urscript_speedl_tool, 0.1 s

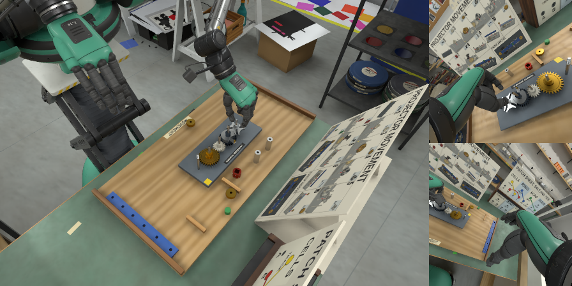R -203 398 447, 0 100 0, 71 0 -70, 96, tips 15 -12 123, 21 106 124, 4 106 125, -13 107 122, -28 104 102. L 71 626 565, 3 100 -2, -79 4 62, 11, tips 15 -29 125, 15 -65 126, 6 -44 70, -10 -41 62, -22 -40 56. Base. Camera 724, 1 79 61, 100 -1 0

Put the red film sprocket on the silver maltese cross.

speedl(in_tool([0.000, 0.000, 0.000, 0.00, 0.00, 0.00]), a=5) # right
rq_move(0) # right
set_thumb([0.000, 0.000, 0.000]) # right
set_index([0.000, 0.000, 0.000]) # right
set_middle([0.000, 0.000, 0.000]) # right
set_ring([0.000, 0.000, 0.000]) # right
set_little([0.000, 0.000, 0.000]) # right
speedl(in_tool([0.000, -0.005, 0.004, 0.00, 0.00, 0.00]), a=5) # left
rq_move(227) # left
set_thumb([0.000, 0.000, 0.000]) # left
set_index([0.000, 0.000, 0.000]) # left
set_middle([0.000, 0.012, 0.005]) # left
set_ring([0.001, 0.004, 0.019]) # left
set_little([0.004, 0.007, 0.010]) # left
set_base([0.000, 0.000, 0.00])
